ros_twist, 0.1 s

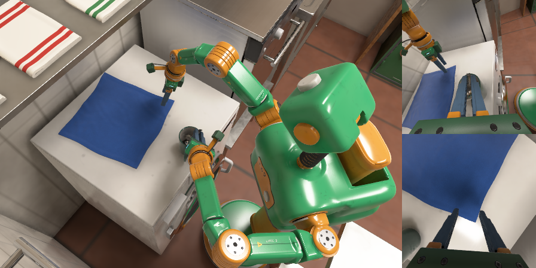R 348 -447 913, 24 -7 -97, -25 -97 0, 50. L 269 -223 996, -17 -79 -59, -80 46 -38, 8. Camera 424 212 1837, -17 -45 -88, -97 21 8

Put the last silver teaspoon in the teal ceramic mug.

right_twist: {linear: {x: 0.000, y: 0.000, z: 0.000}, angular: {x: 0.00, y: 0.00, z: 0.00}}
right_gripper: {position: 0.050}
left_twist: {linear: {x: 0.012, y: -0.006, z: -0.061}, angular: {x: 0.03, y: -0.02, z: 0.03}}
left_gripper: {position: 0.020}
